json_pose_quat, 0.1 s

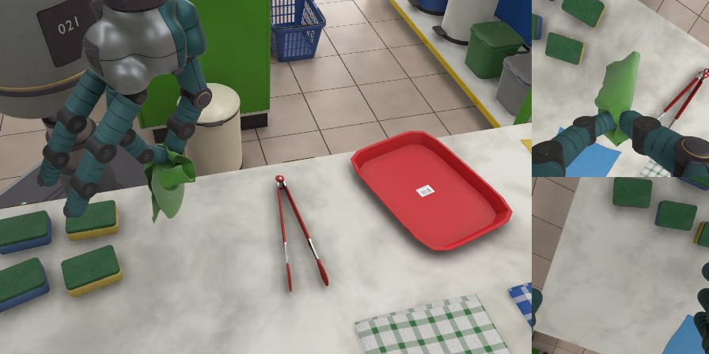R 523 -663 276, 0 0 -100, 34 94 0, 202, tips 0 -119 232, 37 116 235, 0 116 235, -37 116 235. L 684 -268 289, 0 0 -100, 26 96 0, 0, tips 0 13 232, 37 -164 206, 0 -15 235, -37 -164 206. Camera 1102 -658 797, -37 58 -72, 85 53 0
{"right": {"position": [0.523, -0.663, 0.276], "rotation": [0.000, 0.172, 0.985, 0.001], "gripper": 0.202, "thumb": [0.000, -0.119, 0.232], "index": [0.037, 0.116, 0.235], "middle": [0.000, 0.116, 0.235], "ring": [-0.037, 0.116, 0.235]}, "left": {"position": [0.684, -0.268, 0.289], "rotation": [0.000, -0.133, -0.991, -0.001], "gripper": 0.000, "thumb": [0.000, 0.013, 0.232], "index": [0.037, -0.164, 0.206], "middle": [0.000, -0.015, 0.235], "ring": [-0.037, -0.164, 0.206]}}

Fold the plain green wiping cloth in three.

{"right": {"rotation": [0.000, 0.171, 0.985, 0.002]}, "left": {"position": [0.689, -0.272, 0.287], "rotation": [-0.001, 0.006, -1.000, -0.001], "thumb": [0.000, -0.013, 0.219], "middle": [0.000, 0.025, 0.214]}}
